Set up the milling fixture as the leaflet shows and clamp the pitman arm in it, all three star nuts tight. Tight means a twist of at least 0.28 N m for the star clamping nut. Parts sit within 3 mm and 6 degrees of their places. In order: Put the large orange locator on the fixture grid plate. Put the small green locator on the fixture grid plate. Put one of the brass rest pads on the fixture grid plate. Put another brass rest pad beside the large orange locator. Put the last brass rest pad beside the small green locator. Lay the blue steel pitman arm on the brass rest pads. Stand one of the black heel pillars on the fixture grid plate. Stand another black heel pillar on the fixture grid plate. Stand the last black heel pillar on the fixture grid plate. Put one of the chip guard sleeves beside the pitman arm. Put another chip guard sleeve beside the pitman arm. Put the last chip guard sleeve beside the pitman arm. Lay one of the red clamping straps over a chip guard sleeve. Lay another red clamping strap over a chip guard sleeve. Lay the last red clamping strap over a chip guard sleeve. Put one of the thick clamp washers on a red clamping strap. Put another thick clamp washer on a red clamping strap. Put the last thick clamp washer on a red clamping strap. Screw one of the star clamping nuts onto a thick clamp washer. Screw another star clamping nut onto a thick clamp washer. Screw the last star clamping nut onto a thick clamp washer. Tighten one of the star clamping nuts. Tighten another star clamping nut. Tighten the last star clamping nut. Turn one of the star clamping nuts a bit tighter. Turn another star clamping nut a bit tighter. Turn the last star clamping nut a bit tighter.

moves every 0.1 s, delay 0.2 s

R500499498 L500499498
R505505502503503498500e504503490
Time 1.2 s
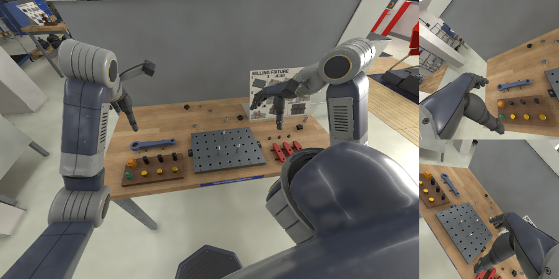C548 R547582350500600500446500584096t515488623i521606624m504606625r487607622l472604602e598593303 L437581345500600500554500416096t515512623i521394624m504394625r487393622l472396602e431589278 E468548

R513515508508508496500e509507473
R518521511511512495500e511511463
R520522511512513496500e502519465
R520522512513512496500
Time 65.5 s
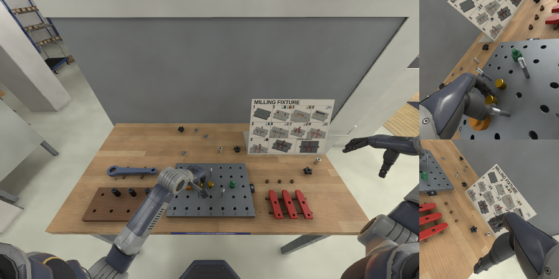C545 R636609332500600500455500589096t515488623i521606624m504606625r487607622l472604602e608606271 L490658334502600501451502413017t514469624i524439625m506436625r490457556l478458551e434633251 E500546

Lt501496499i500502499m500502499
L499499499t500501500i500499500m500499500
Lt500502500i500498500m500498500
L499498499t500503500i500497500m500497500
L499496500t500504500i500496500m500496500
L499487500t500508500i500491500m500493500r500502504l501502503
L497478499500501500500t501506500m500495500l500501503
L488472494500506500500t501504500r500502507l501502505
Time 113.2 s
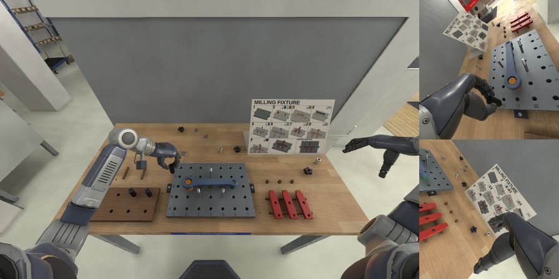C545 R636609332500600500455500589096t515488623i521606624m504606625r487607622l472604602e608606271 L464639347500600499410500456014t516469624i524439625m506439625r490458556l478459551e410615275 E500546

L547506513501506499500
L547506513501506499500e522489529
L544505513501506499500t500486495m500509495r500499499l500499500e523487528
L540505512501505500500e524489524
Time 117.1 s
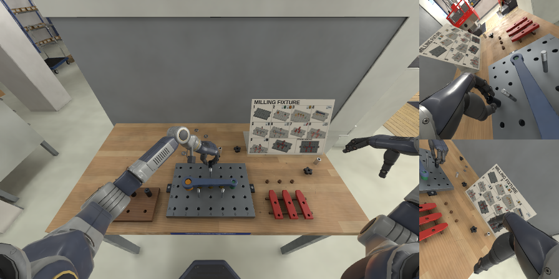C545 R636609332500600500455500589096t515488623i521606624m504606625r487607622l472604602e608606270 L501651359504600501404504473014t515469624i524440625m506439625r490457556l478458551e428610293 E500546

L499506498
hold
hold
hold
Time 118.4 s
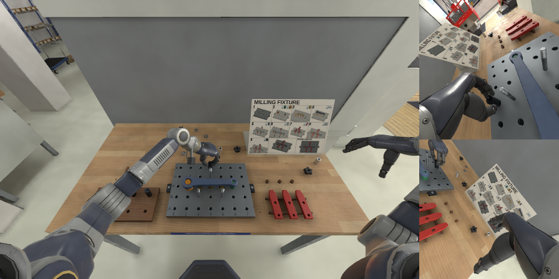C545 R636609332500600500455500589096t515488623i521606624m504606625r487607622l472604602e608606270 L501653359504600501404504473022t515473624i524436625m506435625r490457556l478458551e428611292 E500546

L485475494500499500500r500501504l501501505e487495499
L472480488500497500500l501501504e479500490
L460487482500496500500r500500502
L452494479499496501500r500500502l500501502
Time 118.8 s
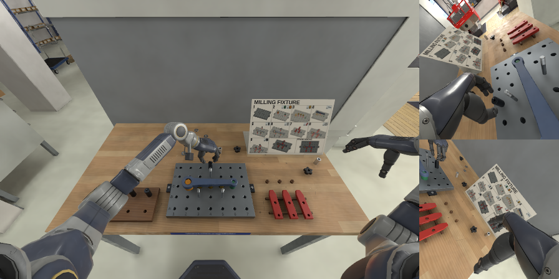C545 R636609332500600500455500589096t515488623i521606624m504606625r487607622l472604602e607606270 L497644358504600502404504472034t515478624i524429625m506428625r490460561l478460556e422610291 E500546

L449498479499496501500r500500502l500500502
L450499480499496501500r500500502
L450499480499496501500r500500502e482508469
L450498481499496501500r500500502e483506470
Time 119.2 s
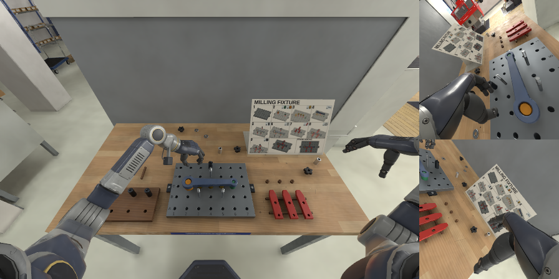C545 R636609332500600500455500589096t515488623i521606624m504606625r487607622l472604602e608606271 L477641349503600502406504465034t515478624i524429625m506428625r490460564l479461559e413616277 E500546

L450498481499496501500e486505471
L450497481499496501500
L450496479499496501500
L451496477499496501500
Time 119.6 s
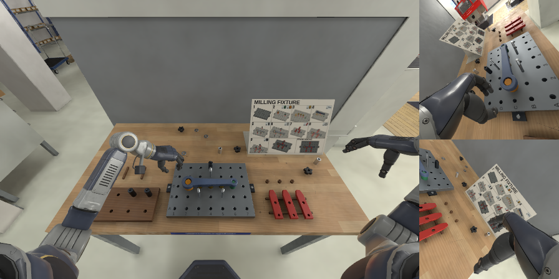C545 R636609332500600500455500589096t515488623i521606624m504606625r487607622l472604602e608606271 L455640341502600501409503459034t515478624i524429625m506428625r490460566l479461560e407618263 E500546

L450497477499496501500
L449498480500496501500e491499477
L450498482500496501500
L455499482499497501500
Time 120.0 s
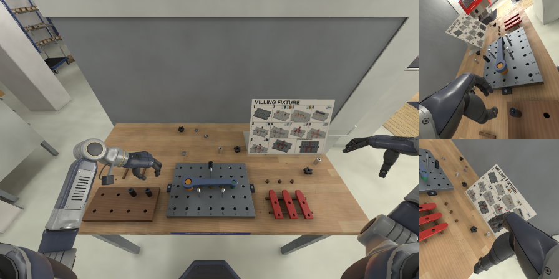C545 R636609332500600500455500589096t515488623i521606624m504606625r487607622l472604602e608606271 L434638331501600501412502453034t515478624i524429625m506428625r490460566l479461560e405620251 E500546

L468506486499498501500
L481513490499498500500
L492510495
L497503498
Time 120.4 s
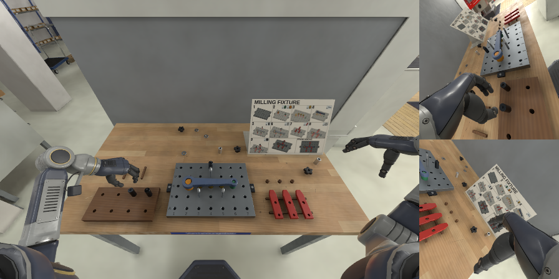C545 R636609332500600500455500589096t515488623i521606624m504606625r487607622l472604602e608606271 L418640325500600501414501449034t515478624i524429625m506428625r490460566l479461560e405620245 E500546

hold
hold
hold
L502507500500500501500
L503516500
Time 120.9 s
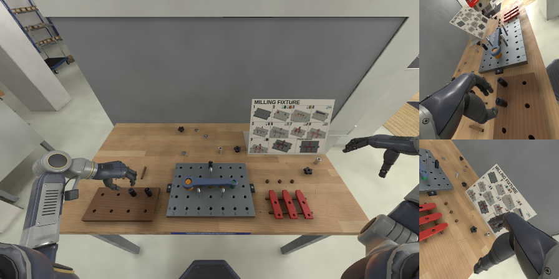C545 R636609332500600500455500589096t515488623i521606624m504606625r487607622l472604602e608606271 L416642324501600500414501449034t515478624i524429625m506428625r490460566l479461560e404620245 E500546

L502520499
L501520499
L500518500
L500515500
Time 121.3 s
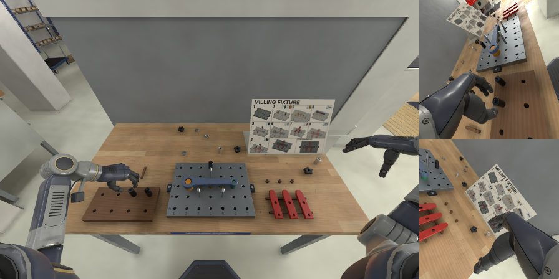C545 R636609332500600500455500589096t515488623i521606624m504606625r487607622l472604602e608606271 L417649324500600500414500449034t515478624i524429625m506428625r490460566l479461560e408623243 E500546

L500509499
hold
hold
hold
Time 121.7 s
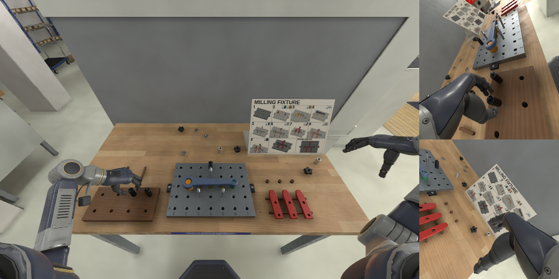C545 R636609332500600500455500589096t515488623i521606624m504606625r487607622l472604602e608606271 L417654324500600500414500449034t515478624i524429625m506428625r490460566l479461560e410624243 E500546

Lt500492500i500508500m500508500
Lt500498500i500501500m500501500
Lt501493498i499503499m500503499r500500499l500500499
Lt500496500i500505500m500505500r500499500
Lt500498500i500504500m500504500r500500501
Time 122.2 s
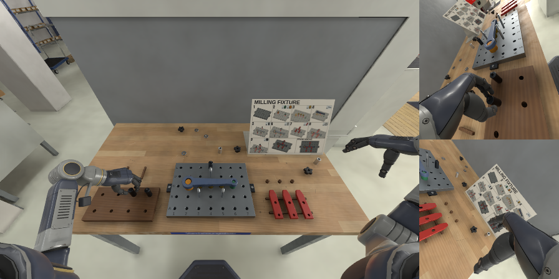C545 R636609332500600500455500589096t515488623i521606624m504606625r487607622l472604602e608606271 L417654324500600500414500449026t515473624i524432625m506432625r490460566l479461560e410624243 E500546

Lt500504501i500503501m500504501r500500501
Lt500501500m499500500l501500500
Lt500493499i499503499m500503499r500500498l501500499
Lt501485496i499507497m500506497r500500497l501500497
Lt500499501i500502500m500503501r499500500l500500501
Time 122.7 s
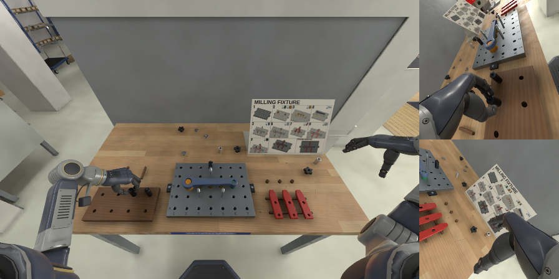C545 R636609332500600500455500589096t515488623i521606624m504606625r487607622l472604602e608606271 L417654324500600500414500449021t515473624i523437626m506437625r490460566l479461559e410624243 E500546

Lt500497499i500503499m500501500l500500501
Lt501491498i499506499m500503499r500499498l500500499
Lt502484495i499508497m500505497r501500497
hold
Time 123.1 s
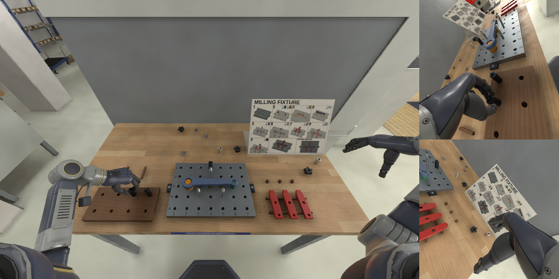C545 R636609332500600500455500589096t515488623i521606624m504606625r487607622l472604602e608606271 L417654324500600500414500449017t515470624i523438625m506439625r489460566l479461559e410624243 E500546

Lt502485495i499509497m500507497r500500497l501499498
Ll501499498
Lr500500497l501499498
Lr500500497l500500498
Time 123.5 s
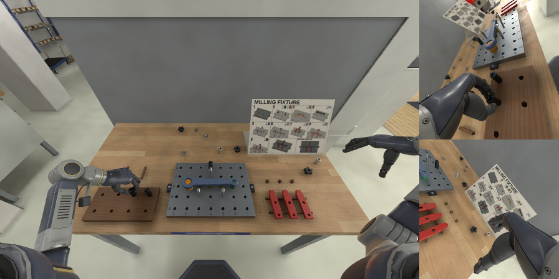C545 R636609332500600500455500589096t515488623i521606624m504606625r487607622l472604602e608606271 L417654324500600500414500449014t515468624i524439625m507439624r490460561l479460555e410624243 E500546

Lt501488497i499508498m499505498l500500498
L500497499t501490498i499507499m499504499r500499497l500500498e496497500
L500493499l500499498
L500489499t502490497i498507498
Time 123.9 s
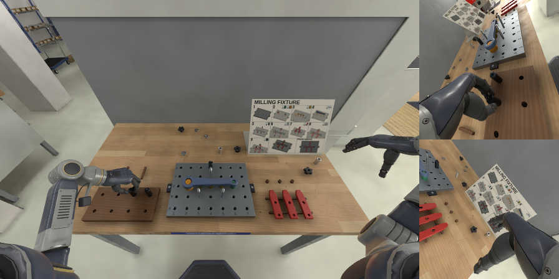C545 R636609332500600500455500589096t515488623i521606624m504606625r487607622l472604602e608606271 L417654324500600500414500449014t515469624i524439625m506440624r490459558l479460553e409624243 E500546

L500485499r499499499
L503483497500502500500t502492498i498506498m500503499l500499499
L510483493500504500500t502491498r499499499
L522487486500508500500t502489496i499507497m500504498r500498499
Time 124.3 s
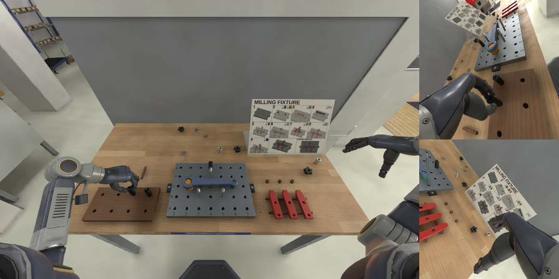C545 R636609332500600500455500589096t515488623i521606624m504606625r487607622l472604602e608606271 L418648324500600500414500450015t515469624i524439626m506440625r490458556l478458551e407622243 E500546

L536494479500512500500t502487496i499508497
L543498475500514500500r500499500e515509492
L544498473500515500500t502486496i498509497m500505498e515509492
L544498475500516500500t502485495i498510497e514508496
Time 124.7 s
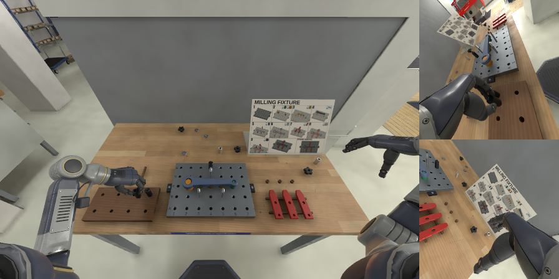C545 R636609332500600500455500589096t515488623i521606624m504606625r487607622l472604602e608606271 L432645316499600500407499464014t515469624i524439625m506440624r490457556l478458551e412625241 E500546

L547498478500516499500e506504499
L549499482500516499500e498499504
L551499487499515500500e497498514
L553499493499516500500e498498525
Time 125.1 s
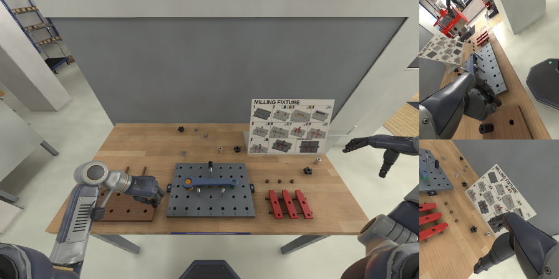C545 R636609332500600500455500589096t515488623i521606624m504606625r487607622l472604602e608606271 L453644307499600501401499487014t516468624i524439626m506440624r490457556l478458551e415627240 E500546

L553500499500516499500e499496534
L549500503500515499500e499494540
L544500505500513499500e501492542
L536503505501511499500
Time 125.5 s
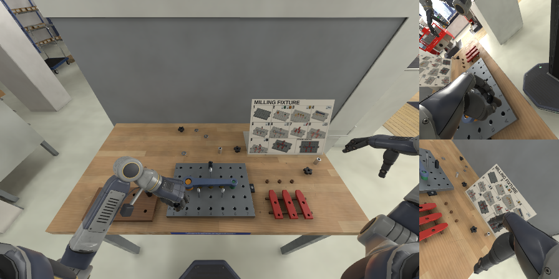C545 R636609332500600500455500589096t515488623i521606624m504606625r487607622l472604602e608606271 L476645307499600500401499511014t516468624i524439626m506440624r490457556l478458551e414625255 E500546

L525509504501508499500
L514510502501505499500
hold
hold
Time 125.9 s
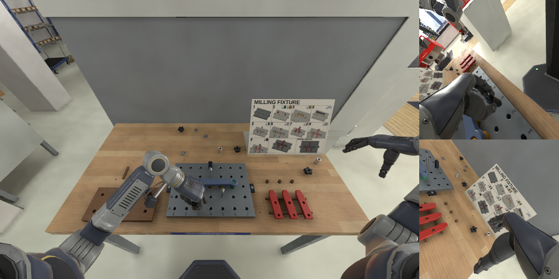C545 R636609332500600500455500589096t515488623i521606624m504606625r487607622l472604602e608606271 L488648308499600500403499525014t516468624i524439626m506440624r490457556l478458551e416623265 E500546

hold
hold
hold
hold
hold
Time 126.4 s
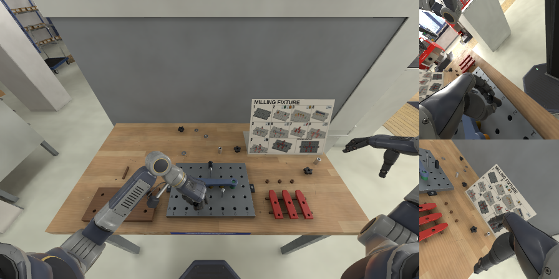C545 R636609332500600500455500589096t515488623i521606624m504606625r487607622l472604602e608606271 L488648309500600501403499525014t516468624i524439626m506440624r490457556l478458551e416623265 E500546

hold
L501499501498500498500
L503498504496500497500
L502499503
L500501501
L500502500500500499500
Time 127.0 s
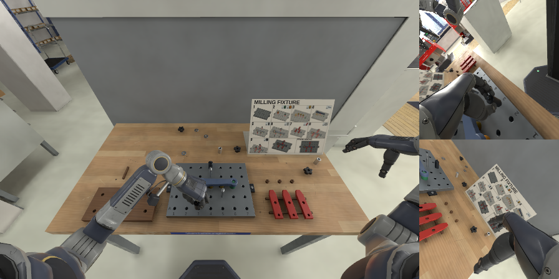C545 R636609332500600500455500589096t515488623i521606624m504606625r487607622l472604602e608606271 L489648310502600497403503525014t516468624i524439626m506440624r490457556l478458551e416623267 E500546

L501502499
L501502499
L501503499
L500504499
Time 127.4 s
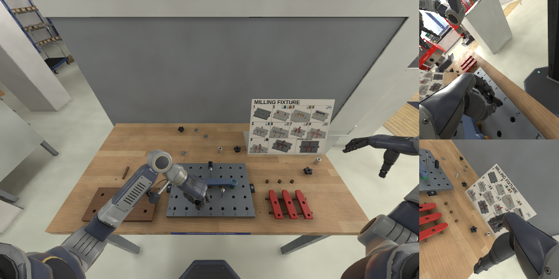C545 R636609332500600500455500589096t515488623i521606624m504606625r487607622l472604602e608606271 L490649310503600497403504525014t516468624i524439626m506440624r490457556l478458551e417623266 E500546

L499504499
hold
L499500499t501486496i498511496
hold
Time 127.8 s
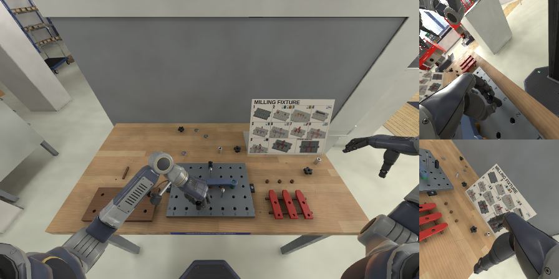C545 R636609332500600500455500589096t515488623i521606624m504606625r487607622l472604602e608606271 L490651310503600497403504525014t516468624i524439626m506440625r490457556l478458551e417624266 E500546

hold
L499504499
L499507499
L499505499
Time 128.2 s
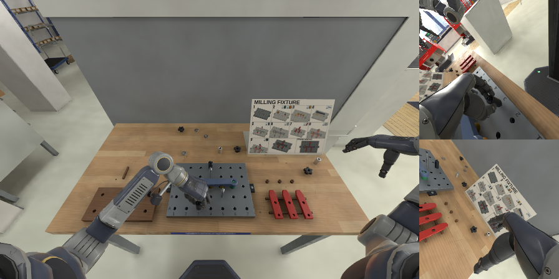C545 R636609332500600500455500589096t515488623i521606624m504606625r487607622l472604602e608606271 L490651310503600497403503525014t515469624i523439625m506440625r490457556l478458551e418624265 E500546

hold
hold
hold
hold
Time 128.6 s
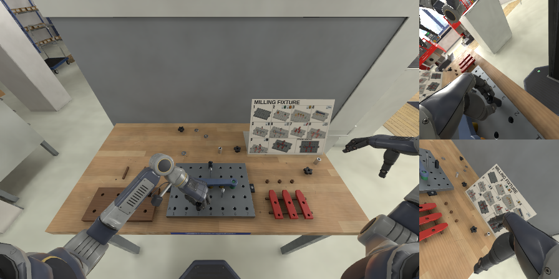C545 R636609332500600500455500589096t515488623i521606624m504606625r487607622l472604602e608606271 L490653310503600497403503525014t515469624i523439625m506440625r490457556l478458551e418624265 E500546

Lt501492498i499505499m500503499
Lt500499500i500501500m500501500
L500498498t500501500i500499500m500498500
L500497498t500503500i500497500m500497500
L500497499t500503500i500496500m500496500
L499495499t500507500i500491500m500492500r500501502l500501501
L499487498t500507500m500492500r500500504l501503503
